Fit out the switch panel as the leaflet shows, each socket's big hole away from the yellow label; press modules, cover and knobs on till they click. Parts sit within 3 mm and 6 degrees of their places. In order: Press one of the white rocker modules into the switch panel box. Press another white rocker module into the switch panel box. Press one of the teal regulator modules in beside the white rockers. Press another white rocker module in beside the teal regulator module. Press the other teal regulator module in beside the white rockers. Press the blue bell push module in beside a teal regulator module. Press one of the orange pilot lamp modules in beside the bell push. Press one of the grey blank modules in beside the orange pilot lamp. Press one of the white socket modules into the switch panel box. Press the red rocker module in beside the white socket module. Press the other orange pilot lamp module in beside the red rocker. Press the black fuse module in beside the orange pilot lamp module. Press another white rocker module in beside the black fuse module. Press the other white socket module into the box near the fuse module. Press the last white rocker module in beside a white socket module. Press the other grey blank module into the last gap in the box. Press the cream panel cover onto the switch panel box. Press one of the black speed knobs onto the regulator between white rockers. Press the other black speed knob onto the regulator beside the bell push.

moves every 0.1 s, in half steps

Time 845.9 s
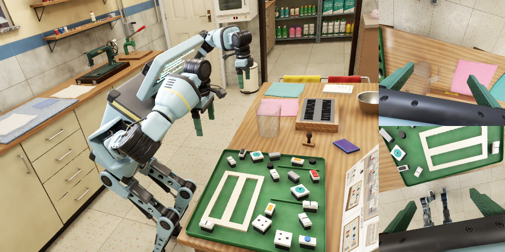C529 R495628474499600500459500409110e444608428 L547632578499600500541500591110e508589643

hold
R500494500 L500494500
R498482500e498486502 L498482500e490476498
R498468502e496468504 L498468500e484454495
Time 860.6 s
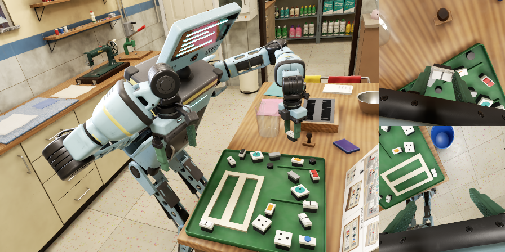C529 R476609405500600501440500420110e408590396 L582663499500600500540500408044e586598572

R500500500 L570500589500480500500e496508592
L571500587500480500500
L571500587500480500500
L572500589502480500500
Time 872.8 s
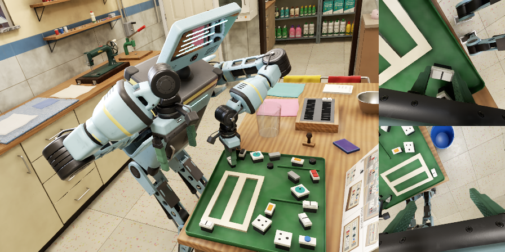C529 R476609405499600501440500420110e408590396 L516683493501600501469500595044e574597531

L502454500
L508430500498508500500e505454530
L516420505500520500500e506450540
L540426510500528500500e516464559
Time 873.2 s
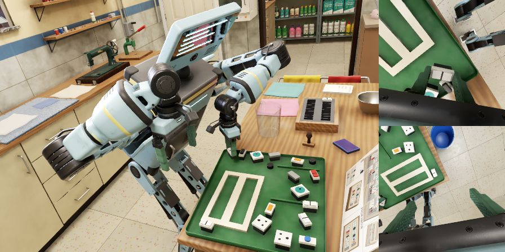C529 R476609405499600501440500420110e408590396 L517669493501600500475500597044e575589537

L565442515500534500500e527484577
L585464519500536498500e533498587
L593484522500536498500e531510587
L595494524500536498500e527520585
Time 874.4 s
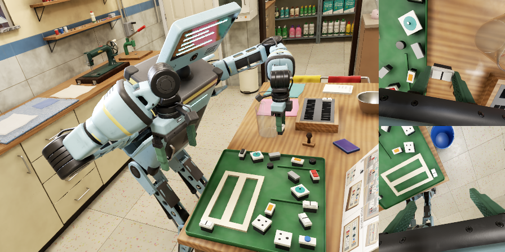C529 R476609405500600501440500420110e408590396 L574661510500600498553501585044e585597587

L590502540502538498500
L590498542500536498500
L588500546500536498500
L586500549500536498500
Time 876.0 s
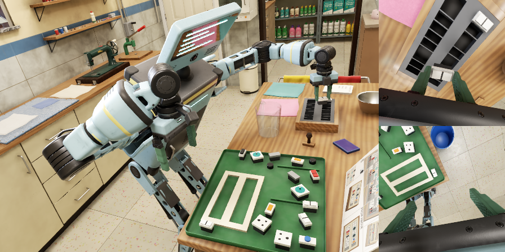C529 R476609405499600501440500420110e408590396 L638661564499600498600501492044e578607613

L557512578502536500500
L551518570502534500500e504504492
L542524560500530498500e508502490
L532524543500524498500
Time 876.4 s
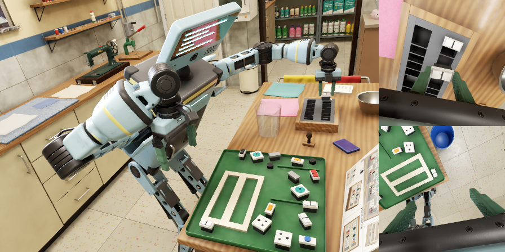C529 R476609405499600501440500420110e408590396 L648665579498600498595501468044e579608612

L523520531502516500500
L515512519502510500500
L510506510500506498500
L504504504
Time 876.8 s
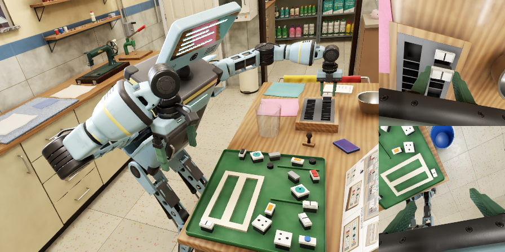C529 R476609405499600501440500420110e408590396 L652668584499600499592501460044e580610610

hold
hold
hold
L500510502502502502500
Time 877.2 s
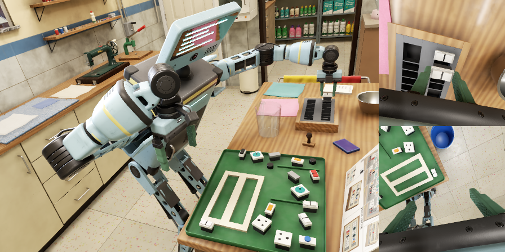C529 R476609405499600501440500420110e408590396 L652668584499600499591500460044e580610610

L500518504
L500518502502500500500
L500514500
L500514500
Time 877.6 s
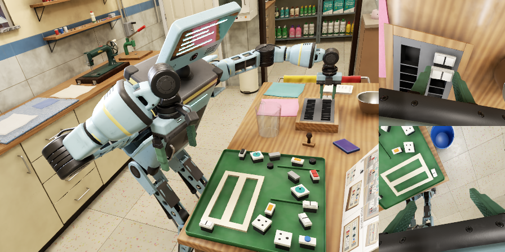C529 R476609405499600501440500420110e408590396 L652672585498600500591502459044e580611609

L500516500
L500520500
L500524500
L500526500
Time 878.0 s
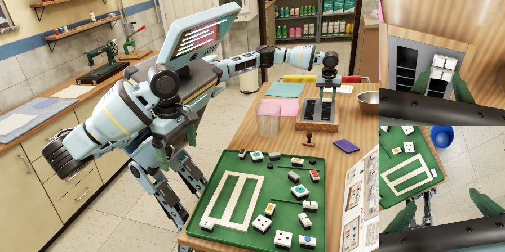C529 R475609405499600501440500420110e408590396 L652676585499600500591501459044e580612609

L500526500
L500524502
L500522502
L500508502
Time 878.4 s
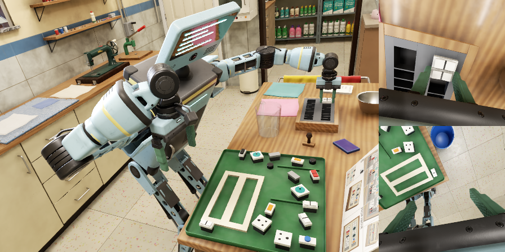C529 R475609405500600501440500420110e408590396 L652678585499600500591501459044e580613608

L500500502
L500496500
hold
hold
L500496500500500500515
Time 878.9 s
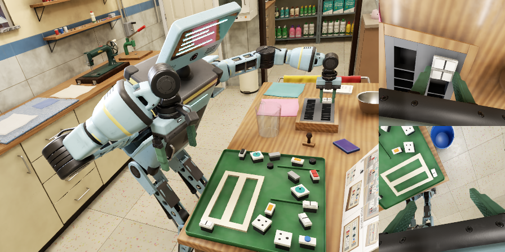C529 R476609405499600501440500420110e408590396 L652678585498600500591501459044e580613609

L500496500500500500514
hold
hold
L500490500
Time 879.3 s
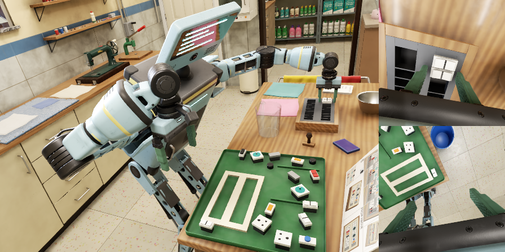C529 R476609405499600501440500420110e408590396 L652677585498600500591501459058e580613609

L500466500500498500500
L489450484500488500500
L468450457500472500500e491476518
L449462432500462500500e489478522
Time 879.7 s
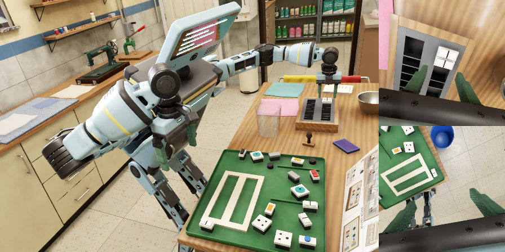C529 R476609405499600501440500420110e408589396 L649668580499600500595501469058e579610611

L439480417500456500500e493488516
L434494411500454500500e496496508
L432498409498454500500e498496500
L430498409498454500500e502494492
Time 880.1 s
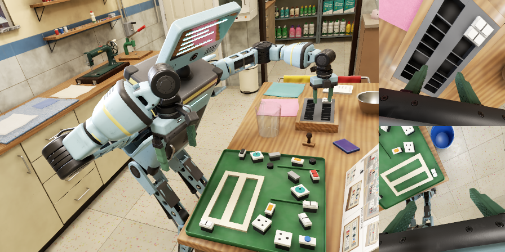C529 R476609405499600501440500420110e408589396 L635666562500600500600500501058e578608613

L428500411498454502500e505494486
L425502413498454502500e509492480
L425500413498454502500e511494476
L423500417498454500500e513490469
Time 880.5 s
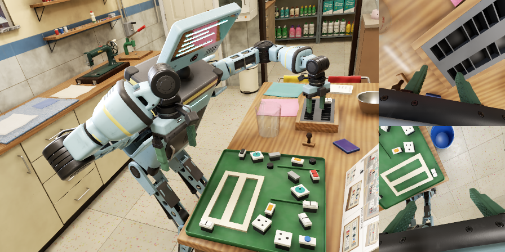C529 R476609405499600501440500420110e408590396 L620665544500600500594500535058e580606609

L419502419498454502500e513488467
L417500423498452502500
L415500427500452502500
L411500430500454502500
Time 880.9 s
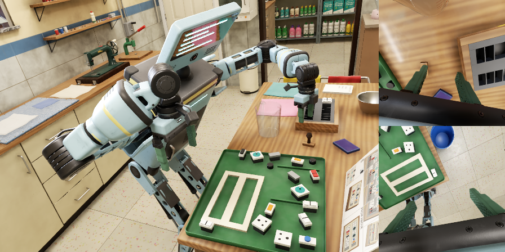C529 R476609405499600501440500420110e408590396 L602666527500600500576500565058e583604601

L407500434498454502500e512484452
L402500442498454500500e510480452
L400500448500454500500e510484450
L398498452500454502500e508484442
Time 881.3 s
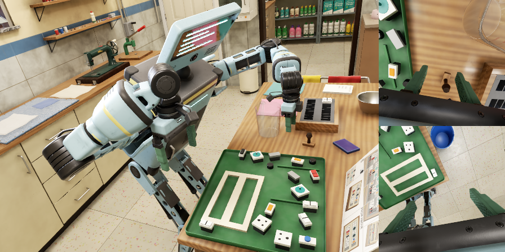C529 R476609405499600501440500420110e408590396 L582666514501600500550500586058e585601590

L398500454498454504500e506484440
L398504456498454502500e505488432
L398512456500452502500e503492420
L404520458500456502500e499494416
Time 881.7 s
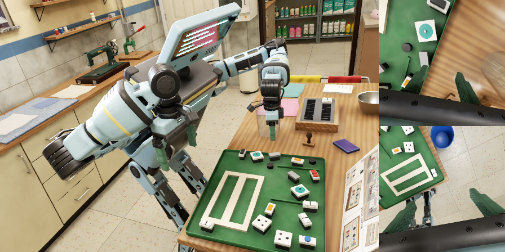C529 R476609405499600501440500420110e408590396 L560667504500600500518500598058e586598575

L417528463500460502500e497496424
L433532473500468502500
L451526480500476502500
L469520487500482502500
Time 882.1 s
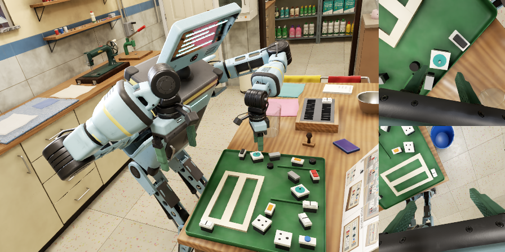C529 R476609405499600501440500420110e408590396 L545673498500600501494499600058e585598560

L480512491498488500500
L490506496
hold
L500502500
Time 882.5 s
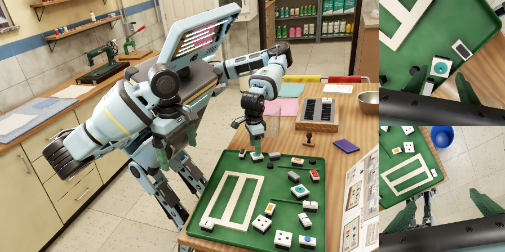C529 R476609405499600501440500420110e408590396 L542675497500600500489500599058e585599557

hold
hold
L502516498502500502500
L506532498
L504536498
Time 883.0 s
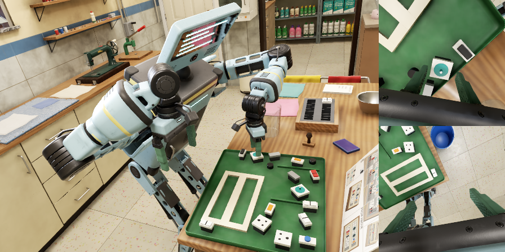C529 R476609405499600501440500420110e408590396 L543678496499600501489499599058e585601557

L502530498
L500522500
L500512500
L498506500
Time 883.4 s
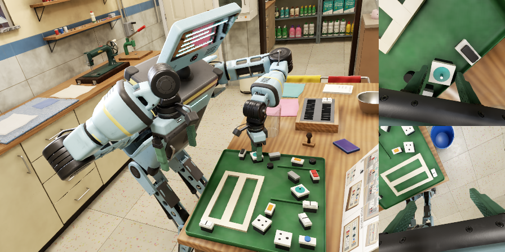C529 R476609405499600501440500420110e408590396 L543683496499600501489499599058e586604556

hold
hold
L500498500500500500460
L500498500500500500460
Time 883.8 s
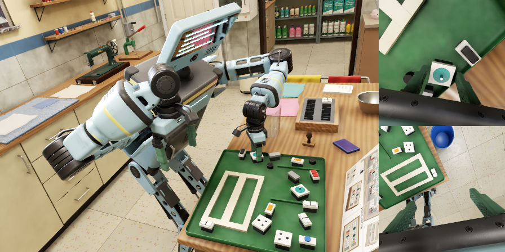C529 R476609405499600501440500420110e408590396 L543683496499600501489499599052e585605556

L502500500500500500460
L500500500500500500490
L500500500500500500490
L500500500500500500490
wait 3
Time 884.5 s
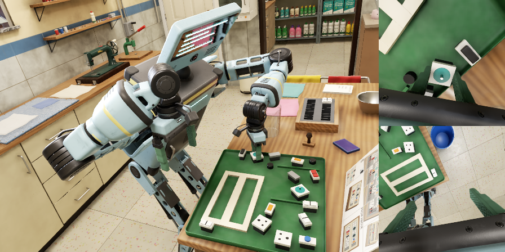C529 R476609405499600501440500420110e408590396 L543683496499600501489499599044e585605556

hold
L500478500
Re498500500 L502452500500502500500e498466510
L508426502500512500500
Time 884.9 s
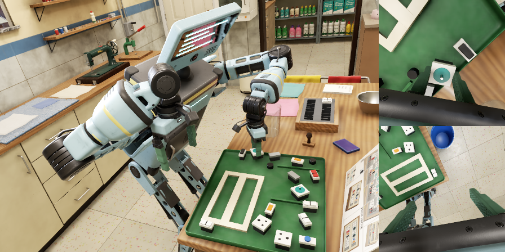C529 R476609405499600501440500420110e408590396 L543676496499600500490499600044e585601557

L520414509500524500500
L549424522500536500500
L577444533500544498500
L594468542500546498500
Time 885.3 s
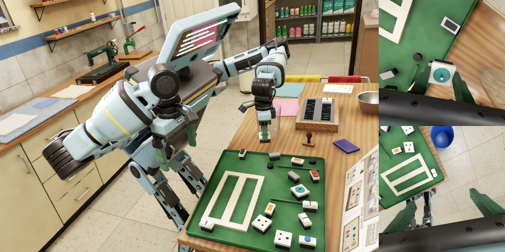C529 R476609405499600501440500420110e408590396 L555662502499600500518500598044e586595569

L600488546502548498500e503510584
L602498548502548498500e499514578
L602500548500548498500e495516572
L602502552500548498500e493520570
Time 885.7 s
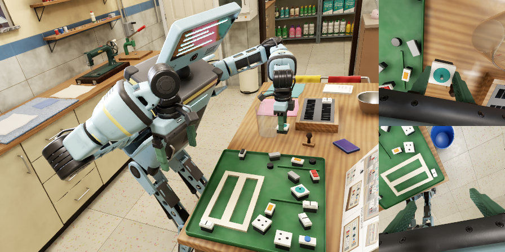C529 R476609405499600501440500420110e408590396 L577661512499600500551500586044e585598587

L600500552500548498500e492520558
L596500554500546498500e490516550
L596500558502546498500e488512550
L596498562500548498500e488514544
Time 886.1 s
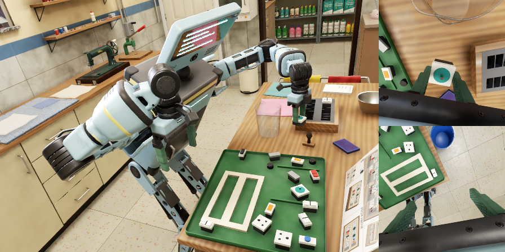C529 R476609405499600501440500420110e408590396 L598661524499600500577500563044e583602599

L592500564500548498500e488514540
L587500568502548498500e489510534
L585500571502548498500e489506530
L583500575500548500500
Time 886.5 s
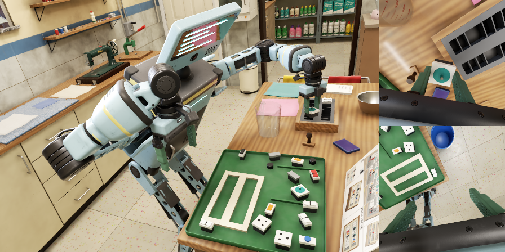C529 R476609405499600501440500420110e408590396 L616661539499600500595501532044e581605606

L579500579500548500500
L575500583502548498500
L573500585502548498500
L571504587502548500500
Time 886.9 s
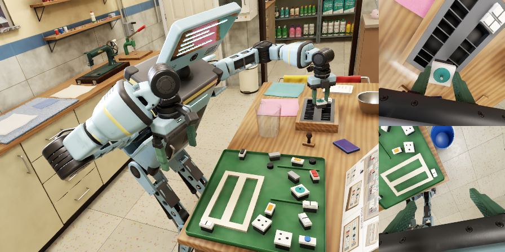C529 R476609405499600501440500420110e408590396 L632661557499600500600501498044e579607612

L571508585500546500500e496502504
L563516575500542500500
L554522562502538498500
L540526546502530498500
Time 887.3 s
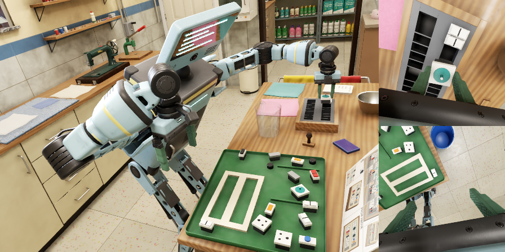C529 R476609405499600501440500420110e408590396 L645665573499600500595501469044e579608611

L529520531500522498500
L519514521500514500500
L510508512500508500500
L504504504
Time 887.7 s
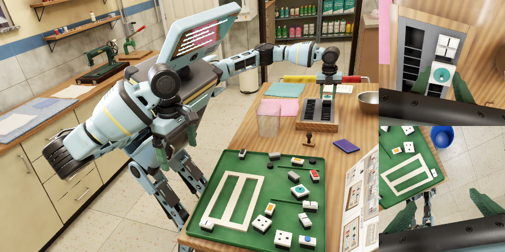C529 R476609405499600501440500420110e408590396 L648668577499600500592501460044e580610610

hold
L500500500
hold
L500502500
L500514502502502500500
L502524502
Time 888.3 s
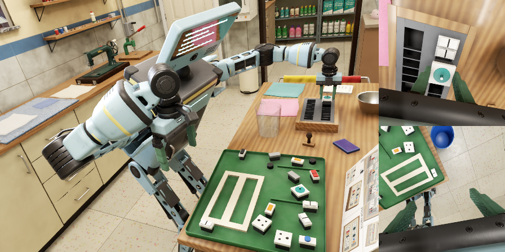C529 R476609405499600501440500420110e408590396 L648670577499600501591501459044e580610610

L502522502
L500516502
L498514500
L500516500
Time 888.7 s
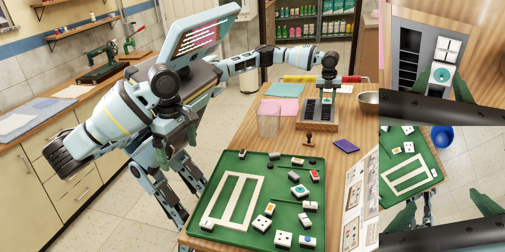C529 R476609405499600501440500420110e408590396 L649673577499600501591501459044e580612610

L500520500
L500524500
L500524500
L500522500
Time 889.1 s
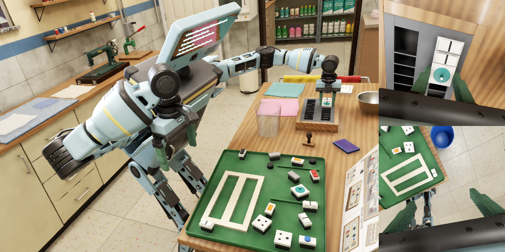C529 R476609405499600501440500420110e408590396 L649678577499600500591501459044e580613609

L500518500
L500520502
L500510502
L500502502e500492502
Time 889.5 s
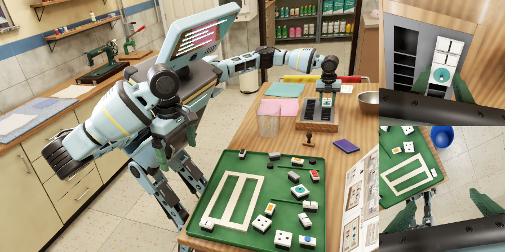C529 R475609405499600501440500420110e408590396 L649678577499600500591501459044e580614609

L500498500
hold
hold
hold
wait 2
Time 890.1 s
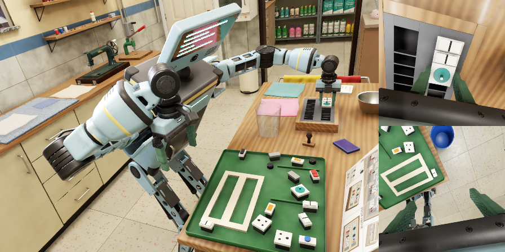C529 R476609405499600501440500420110e408590396 L649678577499600500591501459044e580613609

L500498500500500500514
hold
hold
hold
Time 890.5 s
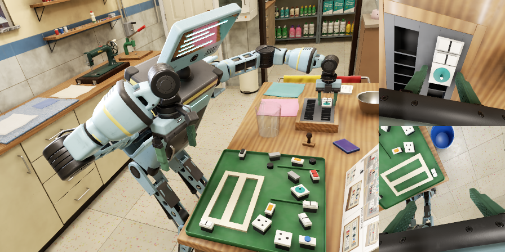C529 R476609405499600501440500420110e408590396 L649678577499600500591501459058e580612609

L500490500
L500468500
L486452487
L463448467500498500500
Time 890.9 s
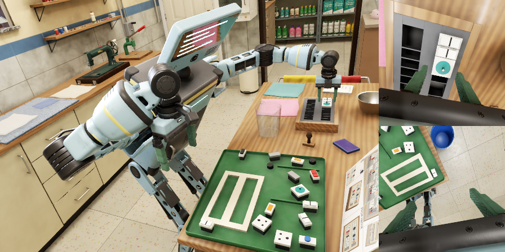C529 R476609405499600501440500420110e408590396 L647670575499600500591501459058e579611610

L440460446
L427478433500496500500
L421492427e493494514
L419498425498496500500e496494506
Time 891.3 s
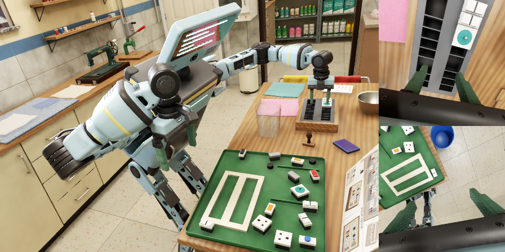C529 R476609405499600501440500420110e408590396 L631666561500600501592500461058e577609615

L419502425e500496500
L417504427498496502500e504498490
L417502425e509494482
L417500425500498502500e511494474
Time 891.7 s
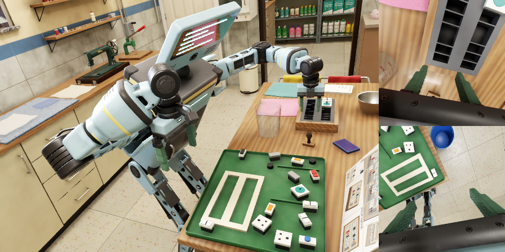C529 R476609405499600501440500420110e408589396 L614666545500600501593500464058e578608614

L419502425500496502500e515492467
L419502425e518492461
L419500425498498502500e518488457
L419500425498496502500e520490447
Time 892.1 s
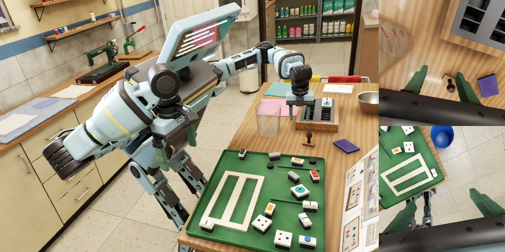C529 R476609405499600501440500420110e408590396 L596666529500600501594500466058e581606605

L419500427e520490439
L419502427500498500500e519488433
L419502427500498500500e517484427
L419500427498496502500
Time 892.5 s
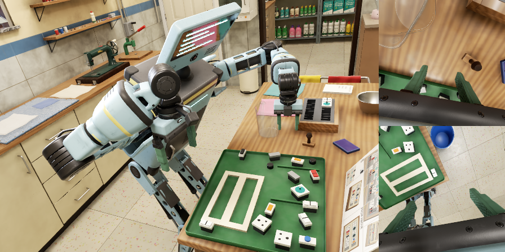C529 R476609405499600501440500420110e408590396 L579666513500600501595500468058e585603591

L419498425498496502500
L419502427
L419500425500498500500e500490400
L419500427500496500500e494486402
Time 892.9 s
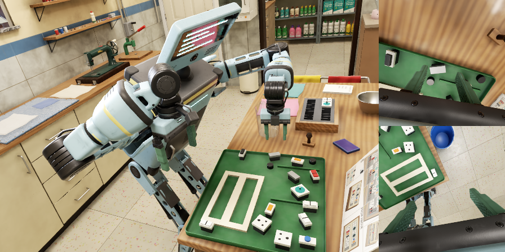C529 R476609405499600501440500420110e408590396 L562666497500600501596500471058e587601571

L419500427e488488401
L419500427498496502500e480494399
L419502425e474494401
L419502427500496500500
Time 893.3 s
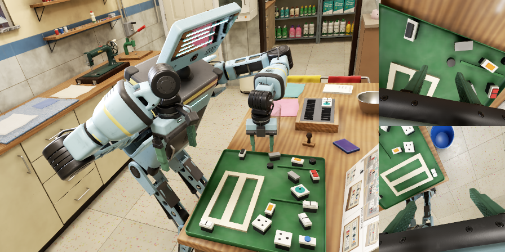C529 R476609405499600501440500420110e408590396 L544667481500600501596500473058e583599549

L421502427
L421506427498498500500
L425514433498498502500
L434522441498496502500e455508428
